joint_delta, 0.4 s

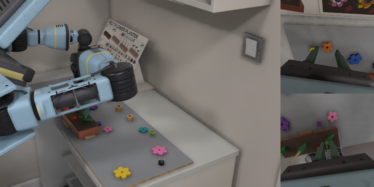R joints 133 29 -100 115 -82 82 -86, 433 -87 99, 0 0 -100, -17 -98 0, 17. L joints 121 28 -96 52 94 -85 3, 673 285 49, 0 0 -100, -35 -94 0, 54. Torso joints 355. Base. Camera -214 -1161 784, 59 68 -44, 76 -65 1

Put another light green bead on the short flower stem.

R487498493500484491503495 B500500500
